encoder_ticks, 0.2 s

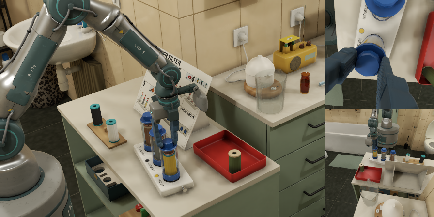R joints -15 33 110 1 36 94, 525 135 962, 0 1 -100, 98 18 0, 37. Torso joints 245. Base. Camera 394 -1164 1838, 7 86 -50, 99 -14 -10
1878,2424,3305,2058,2461,3114,37,245,0,0,2048

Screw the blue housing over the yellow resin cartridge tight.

1888,2419,3315,2047,2455,3471,27,245,0,0,2048
